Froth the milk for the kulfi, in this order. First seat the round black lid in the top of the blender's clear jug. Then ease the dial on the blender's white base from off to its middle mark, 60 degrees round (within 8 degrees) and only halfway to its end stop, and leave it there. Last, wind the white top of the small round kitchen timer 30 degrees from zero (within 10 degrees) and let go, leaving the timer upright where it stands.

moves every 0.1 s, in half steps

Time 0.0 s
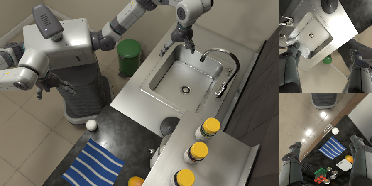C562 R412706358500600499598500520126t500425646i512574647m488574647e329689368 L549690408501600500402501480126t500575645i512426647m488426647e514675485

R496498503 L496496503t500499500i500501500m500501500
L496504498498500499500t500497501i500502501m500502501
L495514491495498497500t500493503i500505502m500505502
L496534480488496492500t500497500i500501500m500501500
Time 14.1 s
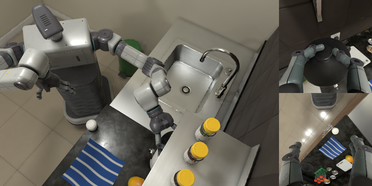C562 R412706358500600499598501520126t500425646i512574647m488574647e329689368 L539702299551546428415517450032t500526645i512489643m488465647e523732415

Li500499500m500499500
L497498501t500501499i500498500m500498500
Lt500501499i500497500m500498499
Lt500504500i500495501m500496500
Lt500511501i500481503m500491500
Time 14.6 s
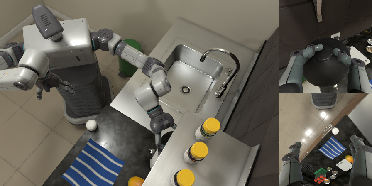C562 R412706358500600499598501520126t500425646i512574647m488574647e329689368 L539702299551546428415517450039t500529645i512485643m488461647e523732415

Lt500514500i500479503m500493499
Lt500514500i500481502m500497499
Lt500512500m500502500
Li500494501m500504500
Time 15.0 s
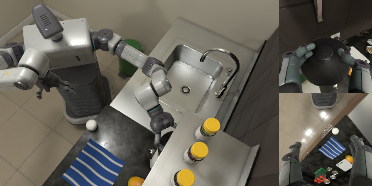C562 R412706358500600499598501520126t500425646i512574647m488574647e329689368 L539701299551546427415516450063t500541645i512464646m488457647e523732415

Lm500504500
L487492514m500504500
L475480533t500503500
L459476558
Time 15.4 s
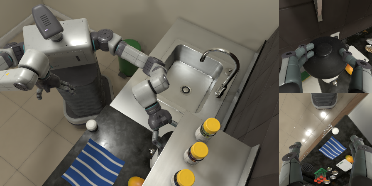C562 R412706358500600500598501520126t500425646i512574647m488574647e329689368 L537700303551546428415516450066t500545645i512462647m488461647e524732417

L445480578t500496500
L436504587499498502500t500494500
L438526583496494505500t500499500m500501500
L445564562490488511500t500496500
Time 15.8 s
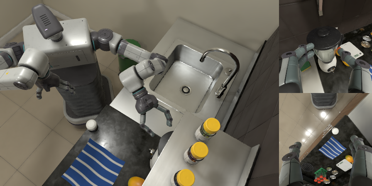C562 R412706358500600499598500520126t500425646i512574647m488574647e329688368 L524702320552545428416514448063t500542645i512462647m488462647e530735425

L457594533483482516500t500496500i500504500m500504500
L466618510477476520500t500499500i500501500m500501500
L473620500473474523500t500497500i500502500m500502500e500562518
L474624499473474523500t500499500i500499500m500499500e496564513
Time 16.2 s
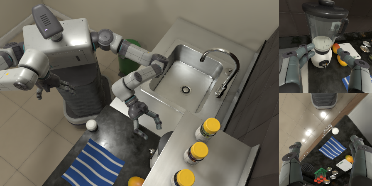C562 R412706358500600500598501520126t500425646i512574647m488574647e329689368 L518727322558541429426491434058t500539645i512464647m488464647e532746432

L476622499473474523500i500499500m500500499
L479618498474476521500t500499500i500499500
L478612496474476521500i500501500e495526502
L478604496477478520500t500498500i500502500m500501500e504478495
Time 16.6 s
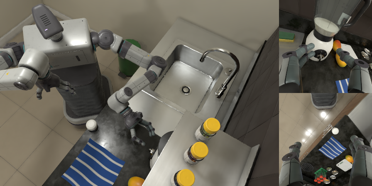C562 R412706358500600499598501520126t500425646i512574647m488574647e329689368 L514752321564537433441468426057t500538645i512464647m488464646e531756434

L479602497478478518500t500499500i500501500m500500501e508444488
L487586500481482515500e502442481
L490564502485486513500e497458479
L493544501491490509500e494476479
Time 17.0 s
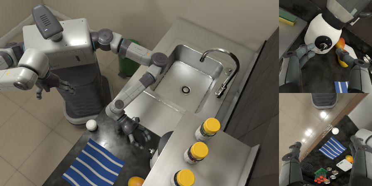C562 R412706358500600499598501520126t500425646i512574647m488574647e329689368 L512769321569535436454453425056t500537645i512464647m488464647e532745432

L496524500495494506500e494486484
L497510501e495494491
L496504503
hold
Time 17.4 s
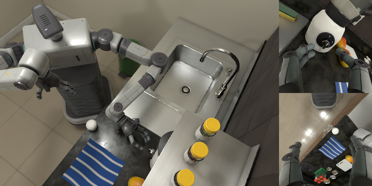C562 R412706358500600499598501520126t500425646i512574647m488574647e329688368 L512772321569536437457451425056t500537645i512464647m488464647e532743431

hold
hold
hold
L512502490
L524508478e497498492
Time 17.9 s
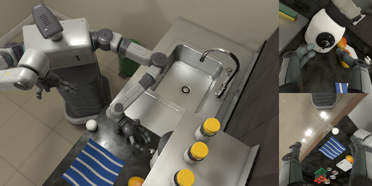C562 R412706358500600499598501520126t500425646i512574647m488574647e329688368 L513773319569536437457451424056t500537645i512464647m488464647e532743431

L531512473e497496492
L529512472500502500500e495496491
L525510476e495498491
L519506485e495500491
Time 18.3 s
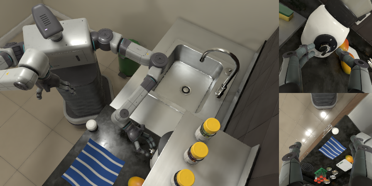C562 R412706358500600499598501520126t500425646i512574647m488574647e329688368 L519776314569536437456451425056t500537645i512464647m488464647e532742430

L508502493
L501496498
L499496502
Lt500497500i500503500m500503500
Lt500492500i500508500m500509500
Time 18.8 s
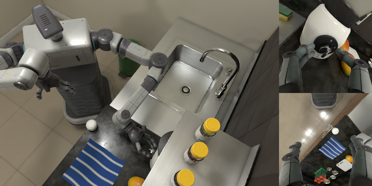C562 R412706358500600499598501520126t500425646i512574647m488574647e329688368 L520776313568536437456451425055t500536645i512465647m488464647e532742430

Lt500488500i500512500m500512500
Lt500488500i500512500m500513500
Lt500495500i500504500m500504500
Lt500496499i500504499m500505499
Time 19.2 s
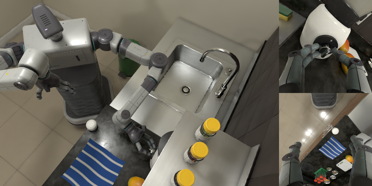C562 R412706358500600499598501520126t500425646i512574647m488574647e329688368 L520776313568536437456451425031t500524645i512476647m488477647e532742430

Lt500498500i500502500
hold
Lt500493498i500505499m500505499
Lt500488496i500509497m500509497
L497496501501500498500t500486495i500510497m500510497
L497496501507500495500t500486495i500511497m500510497
L496496503517502488500
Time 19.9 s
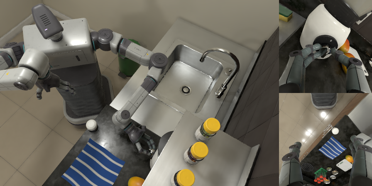C562 R412706358500600499598501520126t500425646i512574647m488574647e329688368 L520776313569536437455453424024t500521645i512479646m488481646e531742429

L497496501523502485500
L496496500528502483500t500486495
L496496500529502481500
L496496500529502481500
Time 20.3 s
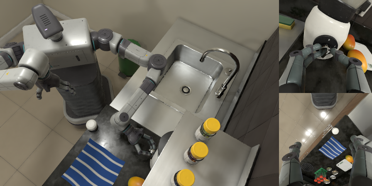C562 R412706358500600499598501520126t500425646i512574647m488574647e329688368 L520776313573539443450474418024t500521645i512480646m488481646e529740425

L496496500530502479500
L497496501529502481500
L496494500529502481500
L496496500531502482500e482478469
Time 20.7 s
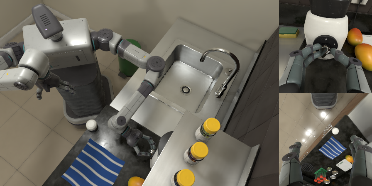C562 R412706358500600499598501520126t500425646i512574647m488574647e329688368 L520776313578540451447500415024t500521645i512480646m488481646e527738420

L496496500529504481500e480466468
L496496500530504479500e477464469
L496496500529502481500e474464467
L496496500529502481500e472466466
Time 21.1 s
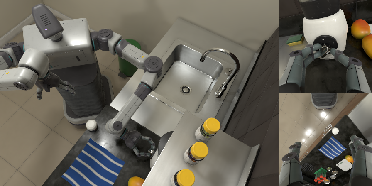C562 R412705358500600499598501520126t500425646i512574647m488574647e329688368 L520776312582539458447526419024t500521645i512479646m488481646e523731414

L496496500529502481500e473472469
L496496500529502481500e470470470
L496494500525502485500
L496494503518502491500e477482478
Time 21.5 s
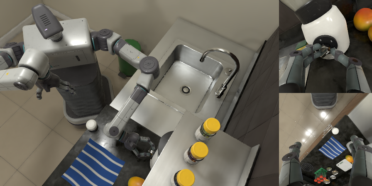C562 R412706358500600499598501520126t500425646i512574647m488574647e329688368 L520776312587535465451548428024t500521645i512479646m488481646e518725409

L496494503509500495500
hold
hold
hold
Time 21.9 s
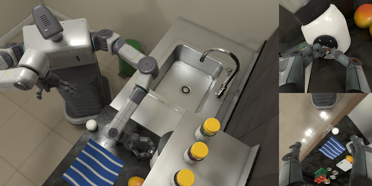C562 R412706358500600500598501520126t500425646i512574647m488574647e329688368 L520776312587535466452552430024t500521645i512480646m488481646e516723408

hold
hold
hold
hold
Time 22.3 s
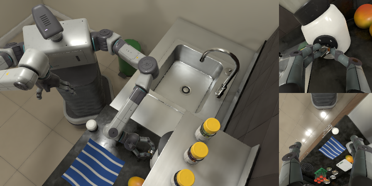C562 R412706358500600499598501520126t500425646i512574647m488574647e329688368 L520776312587535466452552430024t500521645i512480646m488481646e516723408

hold
hold
hold
hold
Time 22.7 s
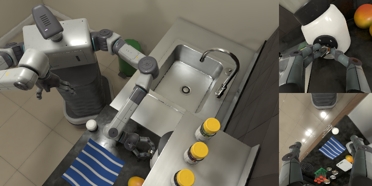C562 R412706358500600499598501520126t500425646i512574647m488574647e329688368 L520776312587535466452552430024t500521645i512480646m488481646e516723408

hold
Lt500489496i500509497m500508497
Lt500496499i500503499m500503499
Lt500501500i500499500m500499500
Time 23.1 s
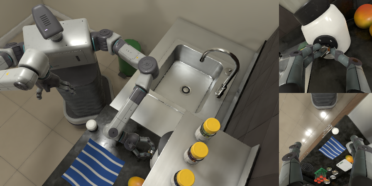C562 R412706358500600499598501520126t500425646i512574647m488574647e329688368 L520776312587535466452552430024t500521645i512479646m488481646e516723408

Lt500501500
Lt500501500i500498500m500498500
Lt500502500i500497500m500498500
L499498502t500505500i500494500m500494500
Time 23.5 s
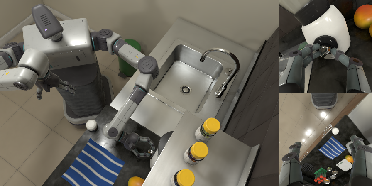C562 R412706358500600499598501520126t500425646i512574647m488574647e329688368 L519776312587535466452552430029t500524645i512477646m488478646e516723408

Lt500511500i500490500m500489500
Lt500509500
Li500494500
hold
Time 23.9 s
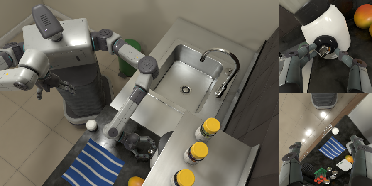C562 R412706358500600500598501520126t500425646i512574647m488574647e329688368 L520776312587535466452552430048t500533645i512468647m488469646e516723408

hold
R499498502t500502500i500498500m500498500 L496494503
R506514501502496501500t500505502i500496501m500496501e505502498 L478488509e487484489
R517536497502490501500t500501500i500499500m500499500e507502499 L459478520498502499500e485470490
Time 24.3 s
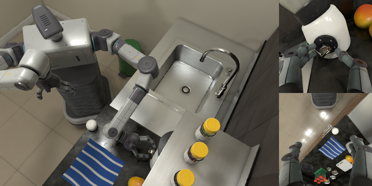C562 R413707358499600500598501521126t500427646i512572647m488572647e329688368 L518776313587535466451552430049t500534645i512467646m488468646e516722408

R530564492504482502500t500504500i500496500m500496500e513500500 L460466541499512497500
R544586488507476503500t500505499i500494499m500494499e523498502 L478460565501524498500
R554596489507474503500t500507500i500498500m500498500e537500502 L512454586500534500500
R556600489508474502500t500510503i500493502m500493502e544518492 L537456598500542500500
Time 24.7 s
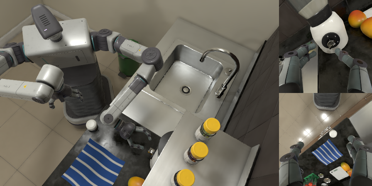C562 R421724355497600504593502536116t500433646i512566647m488566647e334687368 L514768324581534453442552438049t500534645i512467646m488468646e524715421

R552592490508474502500t500500499i500497500m500497500 L544458592500544500500
R544586488506476501500t500504499i500492499m500492499 L540460586502542501500e566532681
R539588488505478503500t500506498i500492499m500492499 L533466578502538501500
R536594486505480503500t500509499i500491499m500491499 L530468570500534500500
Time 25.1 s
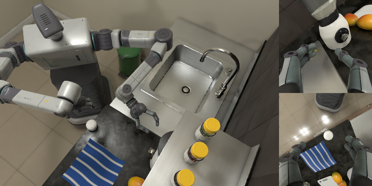C562 R432743353493599508586501552103t500439646i512559647m488559647e343695365 L522760342563535431425552459049t500534645i512467646m488468646e539721459

R529602490505482503500t500508500i500496500m500496500 L526476557500528500500
R519598494503488499500t500506500i500496500m500496500 L518480540498518499500e496572591
R507580499501494498500t500503500 L509486522498510499500
R498560499t500505501i500490500m500490500
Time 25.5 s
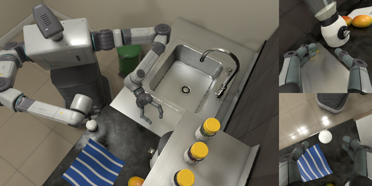C562 R437764351491599511580501559089t500447646i512553647m488553647e349706362 L526758350552535422420552470049t500534645i512467646m488468646e539736480

R497532501t500497500i500499500m500499500
Rt500501500i500498500m500498500
R498500504t500511499i500492500m500492500
Rt500500499i500500499m500500499
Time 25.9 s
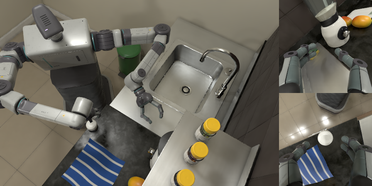C562 R437768351492599511580500560082t500450646i512549647m488549647e349707361 L526757351552535422420552470049t500534645i512467646m488468646e539737481

Rt500499500i500501500m500501500
R497498501
Rt500499500
R494496504i500501500m500501500
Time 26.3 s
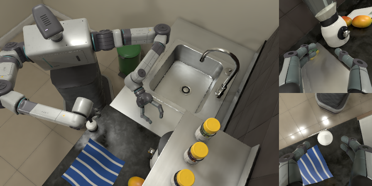C562 R437768351492599511580500560083t500449646i512549647m488549647e349707361 L526757350552535422420552470049t500534645i512467646m488468646e539737481

L497496501
hold
hold
hold
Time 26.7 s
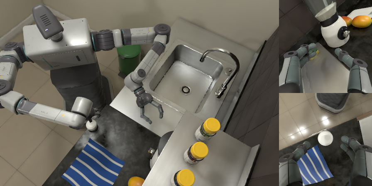C562 R436768351492599511580500560083t500449646i512550647m488550647e348707361 L526757350552535422420552470049t500534645i512467646m488468646e539737481

hold
hold
hold
hold
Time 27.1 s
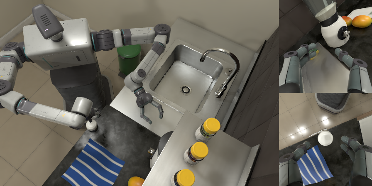C562 R437768351492599511580500560083t500449646i512550647m488550647e348707361 L526757350552535422420552470049t500534645i512467646m488468646e539737481

hold
hold
R497496501
hold
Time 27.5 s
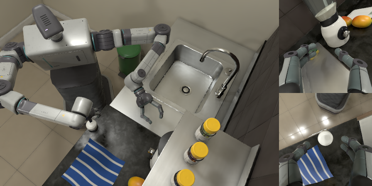C562 R436768351492599511580500560083t500449646i512550647m488550647e348707361 L526757350552535422420552470049t500534645i512467646m488468646e539737481

hold
hold
hold
hold
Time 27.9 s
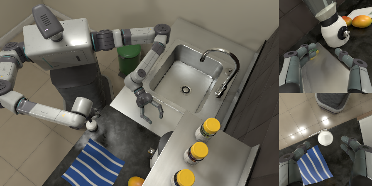C562 R436768351492599511580500560083t500449646i512550647m488550647e348707361 L526757350552535422420552470049t500534645i512467646m488468646e539737481

hold
hold
hold
hold
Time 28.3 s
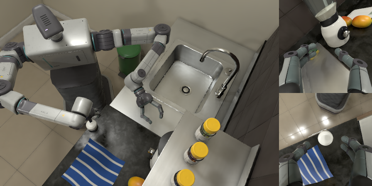C562 R436768351492599511580500560083t500449646i512550647m488550647e348707361 L526757350552535422420552470049t500534645i512467646m488468646e539737481

hold
hold
hold
hold
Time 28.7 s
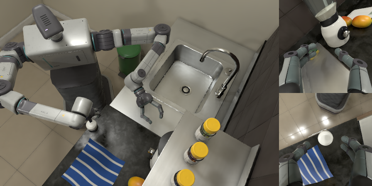C562 R436768351492599511580500560083t500449646i512550647m488550647e348707361 L526757350552535422420552470049t500534645i512467646m488468646e539737481

hold
hold
hold
hold
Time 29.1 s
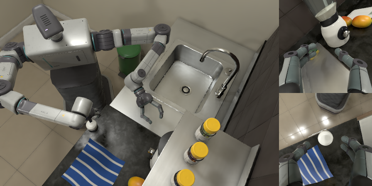C562 R436768351492599511580500560083t500449646i512550647m488550647e348707361 L526757350552535422420552470049t500534645i512467646m488468646e539737481

hold
hold
hold
hold
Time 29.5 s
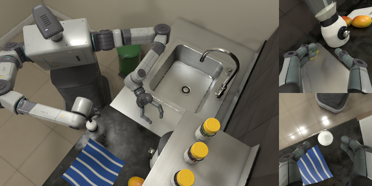C562 R436768351492599511580500560083t500449646i512550647m488550647e348707361 L526757350552535422420552470049t500534645i512467646m488468646e539737481

hold
hold
hold
hold
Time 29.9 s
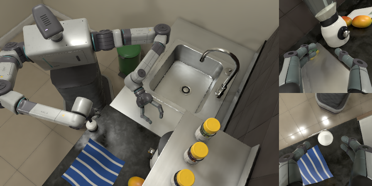C562 R436768351492599511580500560083t500449646i512550647m488550647e348707361 L526757350552535422420552470049t500534645i512467646m488468646e539737481

hold
hold
hold
hold
